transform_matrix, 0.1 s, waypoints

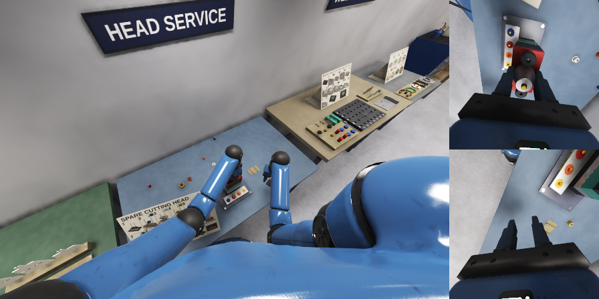R 399 -350 953, 1 0 -100, 53 85 1, 33. L 458 -150 987, 0 -2 -100, 95 30 0, 42. Base. Camera 99 -17 1745, 58 -14 -80, -24 -97 0
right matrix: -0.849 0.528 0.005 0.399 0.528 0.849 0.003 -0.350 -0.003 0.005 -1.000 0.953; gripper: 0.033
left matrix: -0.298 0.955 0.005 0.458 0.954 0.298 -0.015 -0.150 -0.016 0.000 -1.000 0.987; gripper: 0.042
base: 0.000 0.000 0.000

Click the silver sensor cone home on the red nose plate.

right matrix: -0.849 0.528 0.004 0.400 0.528 0.849 0.004 -0.350 -0.001 0.005 -1.000 0.952
left matrix: -0.298 0.955 0.000 0.458 0.954 0.298 -0.012 -0.149 -0.011 -0.004 -1.000 0.977; gripper: 0.032
